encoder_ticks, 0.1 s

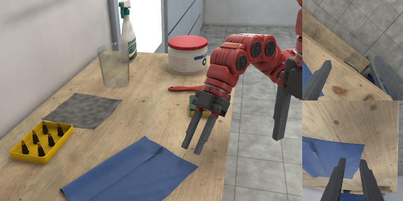R joints 4 10 9 26 31 -31 -13, 713 -180 50, 61 20 -77, -32 95 0, 26. L joints 16 35 -15 2 8 -37 16, 706 97 221, 0 0 -100, 0 100 0, 80. Torso joints 753. Camera 1096 342 529, -41 -78 -47, -87 49 -4
2096,2158,2145,2340,2401,1699,1895,26,2231,2447,1877,2073,2140,1624,2231,80,753

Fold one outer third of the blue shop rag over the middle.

2104,2157,2142,2340,2429,1696,1852,26,2231,2447,1877,2073,2140,1624,2231,80,753
